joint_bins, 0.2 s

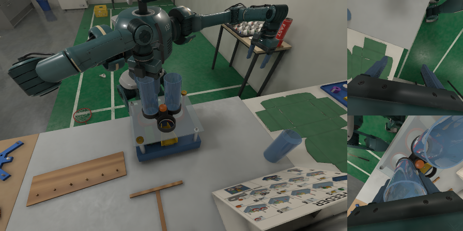R joints 111 52 -81 133 -63 99 145, 292 -172 296, 0 0 -100, 88 47 0, 71. L joints 102 68 -83 98 97 -107 -76, 436 380 280, 0 0 -100, -95 30 0, 90. Torso joints 355. Base. Camera 730 -407 693, -50 42 -76, 64 77 1

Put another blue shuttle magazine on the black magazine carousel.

128 128 128 129 128 128 128 151 128 128 128 128 128 128 128 209 128 128 128 128
